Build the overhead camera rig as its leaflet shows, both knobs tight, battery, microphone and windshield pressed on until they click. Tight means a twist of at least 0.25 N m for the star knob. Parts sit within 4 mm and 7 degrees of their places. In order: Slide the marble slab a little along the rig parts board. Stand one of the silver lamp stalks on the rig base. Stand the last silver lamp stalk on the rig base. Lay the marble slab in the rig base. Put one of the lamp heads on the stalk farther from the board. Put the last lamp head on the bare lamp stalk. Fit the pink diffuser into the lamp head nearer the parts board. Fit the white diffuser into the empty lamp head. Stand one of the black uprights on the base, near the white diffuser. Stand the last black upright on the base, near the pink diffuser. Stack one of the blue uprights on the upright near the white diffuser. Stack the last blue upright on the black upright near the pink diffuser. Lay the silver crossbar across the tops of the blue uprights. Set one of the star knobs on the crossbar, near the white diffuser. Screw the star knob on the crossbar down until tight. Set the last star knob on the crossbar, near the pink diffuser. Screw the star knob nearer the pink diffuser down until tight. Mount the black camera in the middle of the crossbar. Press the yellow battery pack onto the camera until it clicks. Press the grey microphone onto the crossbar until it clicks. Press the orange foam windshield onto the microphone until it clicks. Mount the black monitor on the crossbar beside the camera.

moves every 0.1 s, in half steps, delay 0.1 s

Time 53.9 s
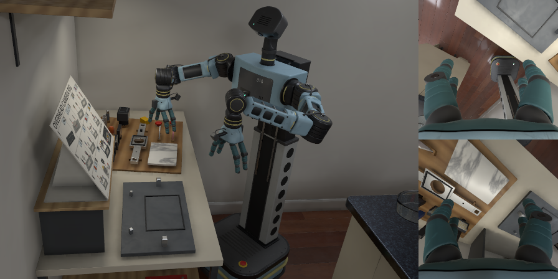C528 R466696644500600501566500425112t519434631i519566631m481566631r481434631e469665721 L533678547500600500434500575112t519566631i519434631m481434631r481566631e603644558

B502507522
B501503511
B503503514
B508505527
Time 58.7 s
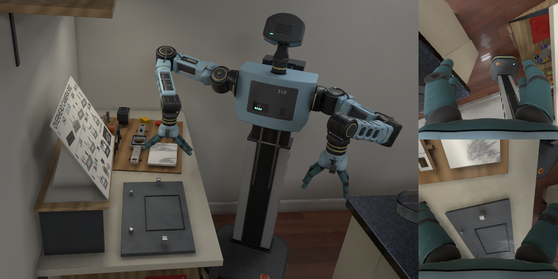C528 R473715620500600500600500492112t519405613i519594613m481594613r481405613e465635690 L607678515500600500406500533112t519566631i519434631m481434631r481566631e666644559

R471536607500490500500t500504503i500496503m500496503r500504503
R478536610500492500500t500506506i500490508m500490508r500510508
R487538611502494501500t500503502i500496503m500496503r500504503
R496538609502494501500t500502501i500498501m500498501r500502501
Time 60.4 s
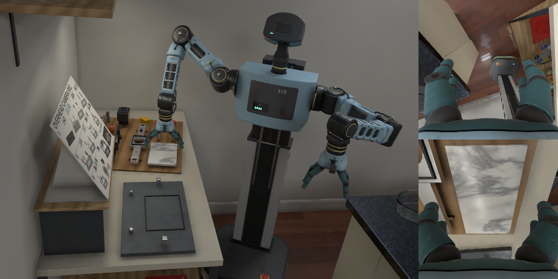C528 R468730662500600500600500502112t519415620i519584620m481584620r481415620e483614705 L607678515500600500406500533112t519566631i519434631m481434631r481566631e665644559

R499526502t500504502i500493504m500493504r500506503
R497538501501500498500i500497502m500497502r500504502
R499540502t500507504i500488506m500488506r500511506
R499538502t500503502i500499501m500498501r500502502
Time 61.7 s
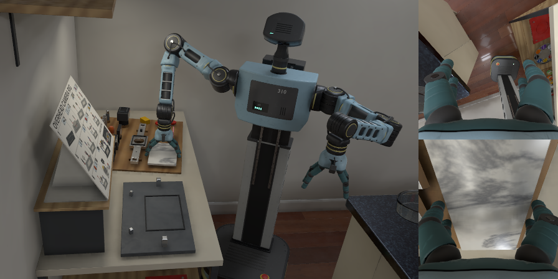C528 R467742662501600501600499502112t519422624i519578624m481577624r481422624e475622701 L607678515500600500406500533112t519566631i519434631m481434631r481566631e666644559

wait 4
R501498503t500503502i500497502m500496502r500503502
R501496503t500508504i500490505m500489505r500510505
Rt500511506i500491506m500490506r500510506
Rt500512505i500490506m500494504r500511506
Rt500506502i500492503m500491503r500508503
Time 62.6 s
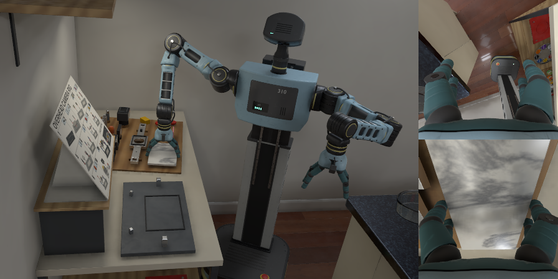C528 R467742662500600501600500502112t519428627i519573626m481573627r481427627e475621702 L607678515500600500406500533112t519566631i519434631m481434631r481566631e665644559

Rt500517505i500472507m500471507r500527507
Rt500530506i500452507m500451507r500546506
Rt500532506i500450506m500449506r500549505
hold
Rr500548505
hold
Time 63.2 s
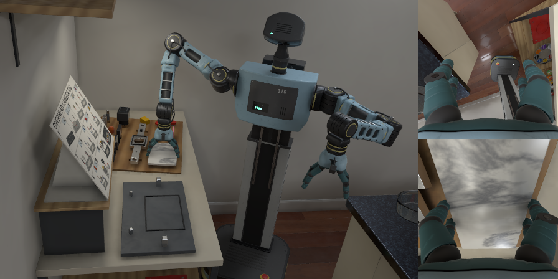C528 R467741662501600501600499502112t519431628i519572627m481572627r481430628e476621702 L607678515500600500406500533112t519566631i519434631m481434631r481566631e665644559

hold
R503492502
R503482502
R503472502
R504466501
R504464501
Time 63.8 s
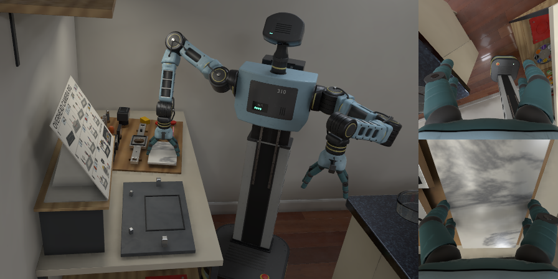C528 R467739663501600501600499502112t519431628i519572627m481572627r481431628e477620702 L607678515500600500406500533112t519566631i519434631m481434631r481566631e665644559

R503464499
R503472499
hold
hold
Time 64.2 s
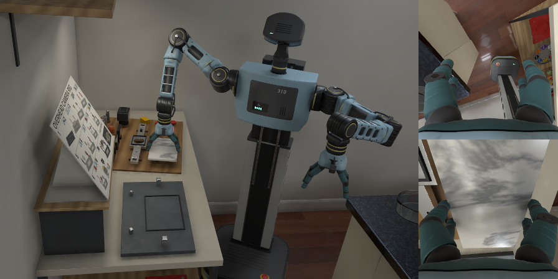C528 R467734662500600501600500502112t519431628i519572627m481571627r481431628e480616704 L607678515500600500406500533112t519566631i519434631m481434631r481566631e666644559

Rt500530506m500449505r500546505
hold
hold
hold
Rt500528501i500457497m500458497r500545497
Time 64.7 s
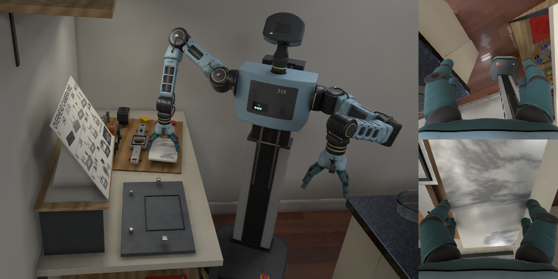C528 R467734662500600501600500502093t519444632i519553633m481552633r481446633e480616704 L607678515500600500406500533112t519566631i519434631m481434631r481566631e666644559

R502504501t500481498i500529497m500531498r500472497
Rm500539498
Rt500475497
Rr500481496
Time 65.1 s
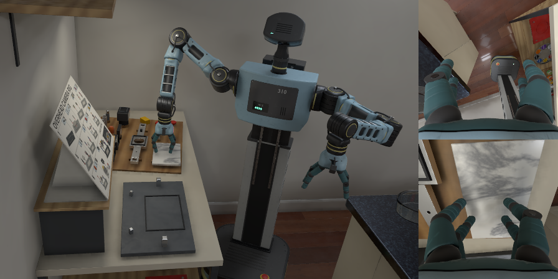C528 R467734662500600501600499502081t519447634i519544635m481544635r481456635e480616704 L607678515500600500406500533112t519566631i519434631m481434631r481566631e666644559

hold
R503498502
hold
Rm500501500
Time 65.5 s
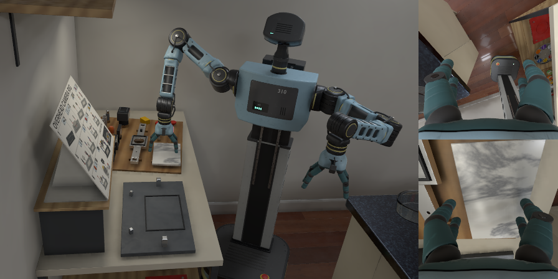C528 R467734662501600501600499502108t519438631i519562632m481561631r481438631e480616704 L607678515500600500406500533112t519566631i519434631m481434631r481566631e665644559

R503500502t500489496i500511496m500512496r500489496
R506500502
R511500502t500490496i500511496m500510496r500490496
R512500503t500487492i500514491m500514492r500486491
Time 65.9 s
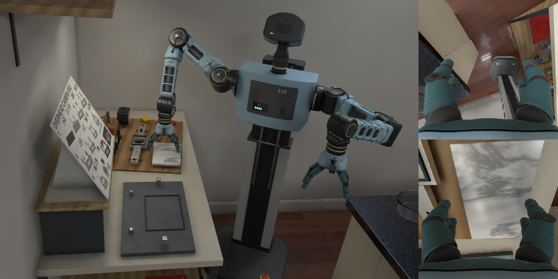C528 R468734662500600501600499502112t519429628i519570629m481571628r481430628e480616704 L607678515500600500406500533112t519566631i519434631m481434631r481566631e665644559

R514502504
R515504503497498501500m500509494r500491494
R513506502497496501500i500504497
R513510502497494501500
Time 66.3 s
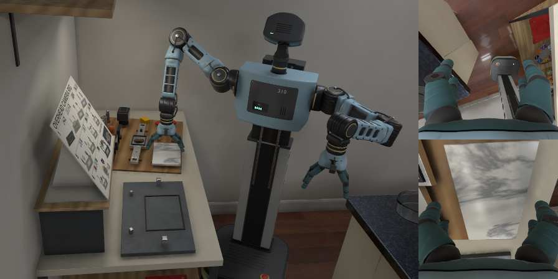C528 R470735663500600501600500502112t519418621i519581622m481581622r481419621e480616704 L607678515500600500406500533112t519566631i519434631m481434631r481566631e665644559

R511514502500496500500t500501501i500497502m500499500r500503502
R508520503t500505503i500491505m500494504r500509505
R503524502t500502501i500496502m500497502r500504502
R502526501t500509504i500486506m500486507r500513506
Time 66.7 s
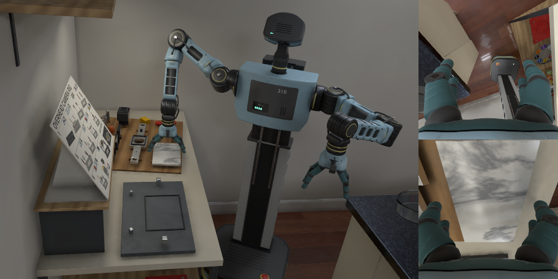C528 R472738663500600500600500505112t519420622i519578623m481580622r481422623e479617703 L607678515500600500406500533112t519566631i519434631m481434631r481566631e665644559

R502526501t500501500i500502499m500500499r500498499
R502526501t500499500m500502499
R502520501i500507497
R501512503
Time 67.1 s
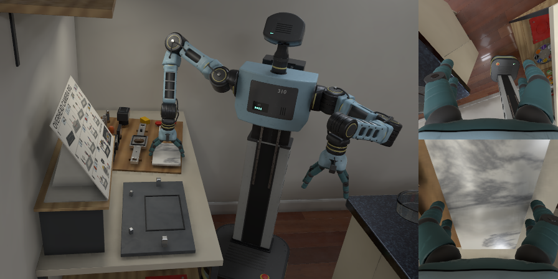C528 R472742663500600500600500505112t519421623i519577624m481578624r481423624e476621702 L607678515500600500406500533112t519566631i519434631m481434631r481566631e665644559

hold
hold
hold
Rt500508505i500494504m500493505r500506504
Rt500514508i500488508m500487508r500512507
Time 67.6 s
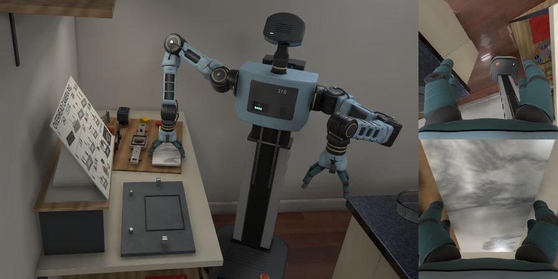C528 R471743663500600500600500505112t519420623i519579623m481580623r481421623e475622702 L607678515500600500406500533112t519566631i519434631m481434631r481566631e666644559

Rt500514507i500488507m500486507r500512507
Rt500501501i500498501m500497502r500500501
Rt500505502i500491503m500490504r500506502
Rt500511504i500483506m500482507r500515505
Rt500516506i500478508m500476508r500521507
Ri500479507
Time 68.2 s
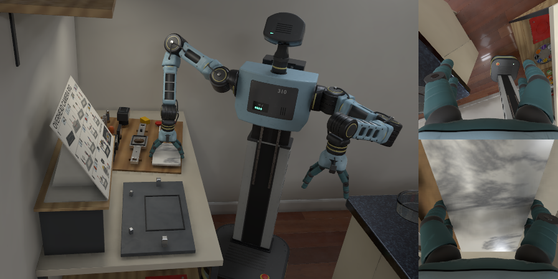C528 R472743663500600500600500505112t519426627i519574626m481574627r481426627e475622702 L607678515500600500406500533112t519566631i519434631m481434631r481566631e665644559

hold
R502502501t500514505
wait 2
R502496501
R502492501
R502488501
R502486501
R502486501
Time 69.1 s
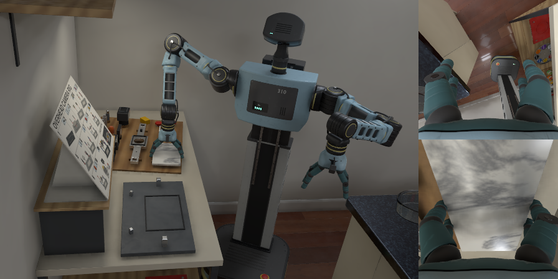C528 R472743663501600500600499505112t519427627i519573627m481574627r481427627e476621702 L607678515500600500406500533112t519566631i519434631m481434631r481566631e665644559

hold
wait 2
Rt500510504i500486505m500485505r500513505
Rt500503501i500496502m500495502r500504502
Rt500499499i500501499m500501499r500499499
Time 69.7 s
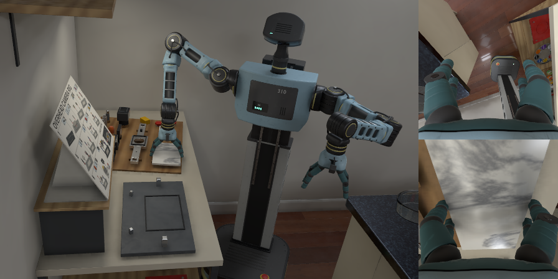C528 R471741663501600500600499505112t519429627i519572627m481572627r481428627e476620702 L607678515500600500406500533112t519566631i519434631m481434631r481566631e666644559

Rt500496498i500503498m500503498r500497498
Rt500496497i500504497m500504497r500496497
Rt500497498i500503498m500503498
Rt500498499m500503498r500497498
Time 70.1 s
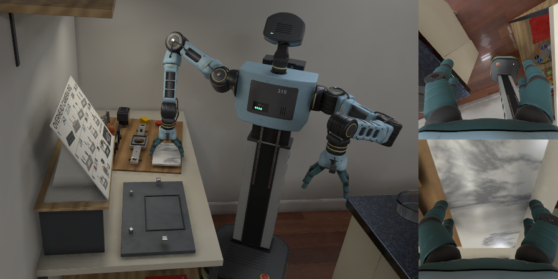C528 R472741663500600500600500505112t519425626i519575625m481575626r481426626e477620702 L607678515500600500406500533112t519566631i519434631m481434631r481566631e666644559

Rt500498499i500502499r500497499
R502500501t500498499m500502499r500498499
R502504501t500498499i500502499r500498499
R502510501
R503514499
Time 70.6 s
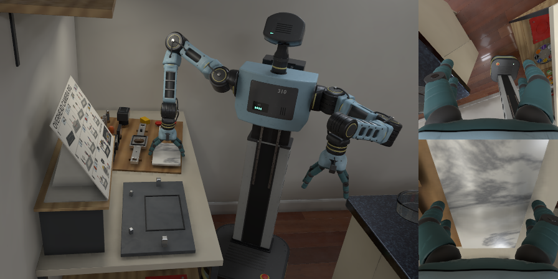C528 R472741663500600500600500505112t519422624i519577624m481578624r481422624e476620702 L607678515500600500406500533112t519566631i519434631m481434631r481566631e665644559

R501514498
R503510499
R502504501
hold
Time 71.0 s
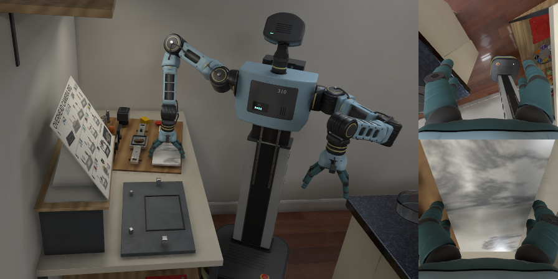C528 R472744663500600500600500505112t519422623i519578623m481578624r481422623e475622702 L607678515500600500406500533112t519566631i519434631m481434631r481566631e665644559

hold
Rt500512507i500489507m500488507r500512507
hold
Rt500509505i500489507m500488507r500512507
Rt500508503i500487505m500486505r500512505
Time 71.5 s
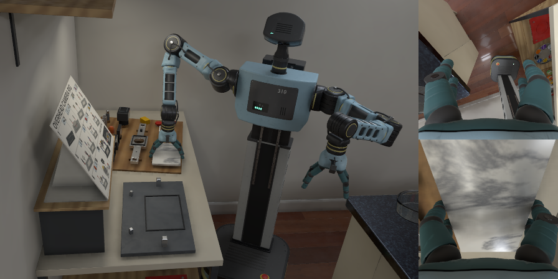C528 R471743663500600500600500505112t519426627i519576626m481575626r481425626e475622702 L607678515500600500406500533112t519566631i519434631m481434631r481566631e666644559

Rt500519506i500470508m500469508r500529508
Rt500529507i500454508m500454508r500545508
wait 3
R502500501
R502496501
R502492501
R502488501
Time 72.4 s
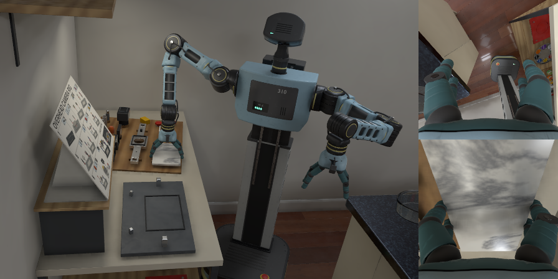C528 R472743663500600500600500505112t519428626i519573627m481573627r481427627e475622702 L607678515500600500406500533112t519566631i519434631m481434631r481566631e665644559

R503484502
R503484502
Rt500526507m500455507
hold
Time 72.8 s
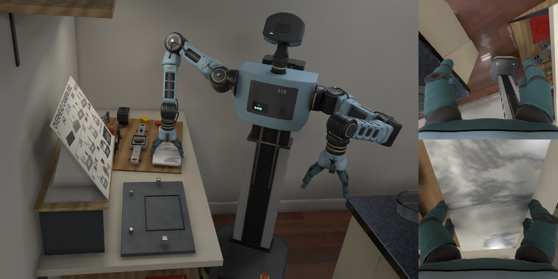C528 R472741663501600500600499505112t519430627i519572627m481572627r481430628e476620702 L607678515500600500406500533112t519566631i519434631m481434631r481566631e666644559

hold
Rt500525506i500457507m500456507r500541506
Rt500534502i500452498m500452497r500550498
Rt500533500i500456496m500457495r500548496
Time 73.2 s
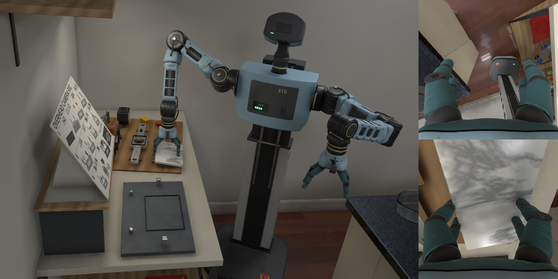C528 R472739662501600500600499505095t519442632i519553633m481552633r481442632e477619702 L607678515500600500406500533112t519566631i519434631m481434631r481566631e665644559

R499514504t500533499i500455494m500456493r500550494
R497516505t500527496i500461491m500462491r500542491
R490510505t500518496i500471493m500472493r500529493
R490506505t500508499i500483497m500485497r500515497
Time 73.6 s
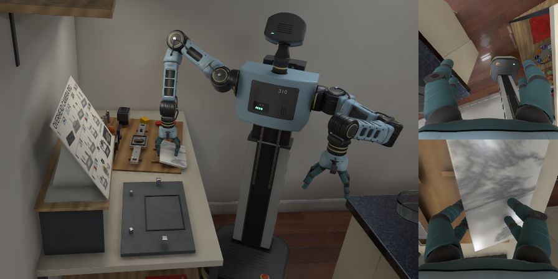C528 R473739662504600500600496505063t519460632i519540633m481538633r481462633e477618702 L608678515500600500406500533112t519566631i519434631m481434631r481566631e666644559

R491504506t500502500i500492499m500492499r500506499
R491500506t500497501i500501501m500501501r500497501
R491496506t500502501i500497501m500497501r500501501
R492492505t500500501i500499501m500499501r500500501
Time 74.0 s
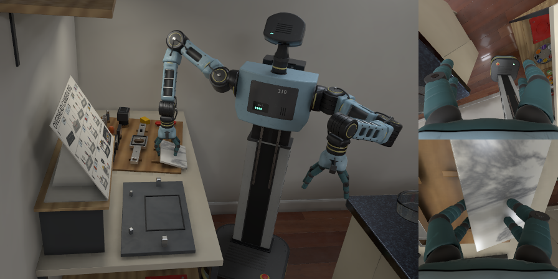C528 R472739662504600500600496505061t519462632i519539632m481538632r481463633e477618702 L607678515500600500406500533112t519566631i519434631m481434631r481566631e665644559

R495484504t500501500m500497501e516492513
R498476503t500497500i500500501m500500501r500498500
R499466502t500486499i500512501m500512500r500488500
R500456500t500473499i500527498m500526499r500474499
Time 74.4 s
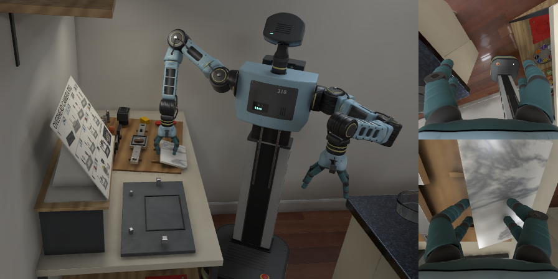C528 R471736663501600500600499505061t519462633i519539633m481537633r481463633e479617704 L607678515500600500406500533112t519566631i519434631m481434631r481566631e665644559

R502450501t500478499i500524498m500526498r500475498
R501450503t500485499r500482498
R502460504t500495499r500491498
hold
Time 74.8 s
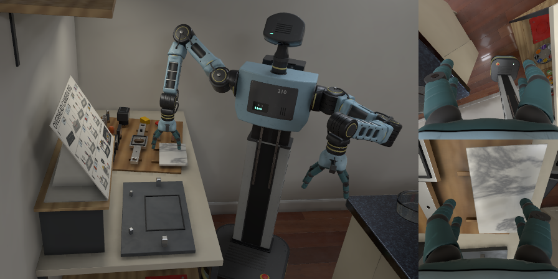C528 R471730663500600500600500505108t519438632i519561632m481560633r481441633e485611705 L607678515500600500406500533112t519566631i519434631m481434631r481566631e665644559

Rr500498499
hold
hold
hold
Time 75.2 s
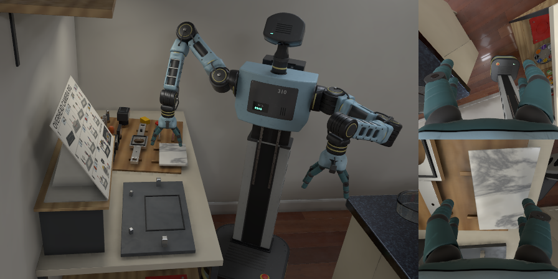C528 R471726663500600500600500505112t519434631i519565632m481565631r481435631e487609706 L607678515500600500406500533112t519566631i519434631m481434631r481566631e665644559

hold
hold
R502498501
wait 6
R496496507500496500500t500501500i500499500m500499500r500501500
R488492511502490501500t500502500
R477486516503484502500t500507502i500490503m500490503r500511503
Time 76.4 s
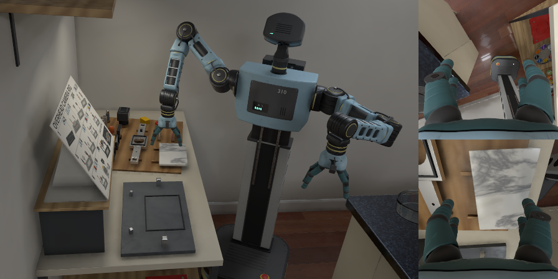C528 R470725663500600500600500506112t519435631i519565632m481565631r481435631e487609706 L607678515500600500406500533112t519566631i519434631m481434631r481566631e665644559

R470480524505478503500t500504500i500497500m500496500r500504500
R460474531507470504500t500503499i500498499m500497499r500503499
R452468538508464505500t500502499i500500498m500500498r500501498
R444464542508460505500t500503499i500499499m500498499r500502499
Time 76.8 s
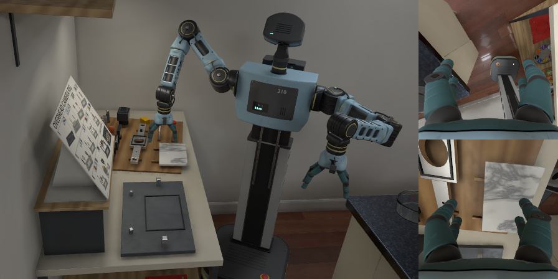C528 R465722667498600503598501520104t519440631i519560632m481560632r481440632e490607706 L607678515500600500406500533112t519566631i519434631m481434631r481566631e665644559

R443462544508460505500t500505500i500497500m500496500r500504500
R442462546508458505500t500505500i500496500m500496500r500505500e525496514
R442464546508458505500t500505500m500496500r500505500
R439464546509458508500t500505500i500497500m500496500r500505500
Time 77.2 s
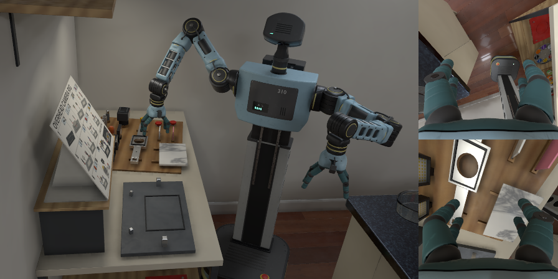C528 R454716674494600507590502543096t519445631i519557632m481556631r481444631e494605708 L607678515500600500406500533112t519566631i519434631m481434631r481566631e665644559

R441464547509458508500t500505500i500491500m500496500r500505500
R442464546509458508500t500505500i500497500m500496500r500505500
R442466546510458507500t500505500i500492500m500496500r500505500e518526531
R442468546510458507500t500505500i500497500m500496500r500505500e516536537
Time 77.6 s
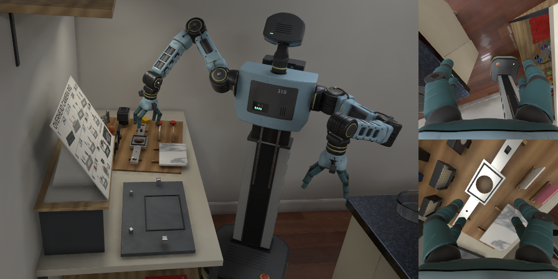C528 R444710682488599510577503564084t519451631i519551632m481552631r481450631e497605710 L607678515500600500406500533112t519566631i519434631m481434631r481566631e665644559

R442470546510458507500t500505500i500491500m500491500r500505500
R439474546510458507500t500505500i500497499m500496500r500505500
R437480542510458507500t500505500i500492499m500491500r500505500
R431484543509458508500t500505500i500497500m500496500r500505500
